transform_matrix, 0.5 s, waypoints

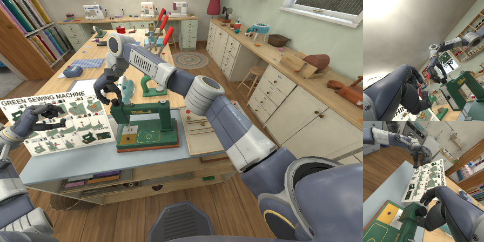R 569 198 273, 0 0 -100, 14 99 0, 36, tips 15 21 124, 24 72 125, 6 72 125, -10 40 66, -22 39 59. L 515 364 273, 46 -79 -41, -23 34 -91, 12, tips 17 -28 106, 17 -66 108, 6 -43 74, -10 -40 66, -21 -39 59. Base. Head -11 50. Camera 110 -12 622, 63 -13 -77, -20 -98 0
right matrix: -0.990 0.139 0.003 0.569 0.139 0.990 -0.003 0.198 -0.003 -0.002 -1.000 0.273; gripper: 0.036; thumb: 0.015 0.021 0.124; index: 0.024 0.072 0.125; middle: 0.006 0.072 0.125; ring: -0.010 0.040 0.066; little: -0.022 0.039 0.059
left matrix: -0.858 -0.226 0.461 0.515 -0.513 0.340 -0.788 0.364 0.022 -0.913 -0.408 0.273; gripper: 0.012; thumb: 0.017 -0.028 0.106; index: 0.017 -0.066 0.108; middle: 0.006 -0.043 0.074; ring: -0.010 -0.040 0.066; little: -0.021 -0.039 0.059
base: 0.000 0.000 0.000
head: -0.200 0.869

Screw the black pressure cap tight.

right matrix: -0.990 0.138 0.002 0.569 0.138 0.990 -0.003 0.198 -0.002 -0.003 -1.000 0.272; gripper: 0.027; thumb: 0.015 0.025 0.124; index: 0.024 0.067 0.125; middle: 0.006 0.067 0.125; ring: -0.010 0.040 0.065; little: -0.021 0.039 0.059
left matrix: -0.858 -0.226 0.461 0.515 -0.513 0.341 -0.788 0.364 0.021 -0.912 -0.409 0.273; middle: 0.006 -0.044 0.073
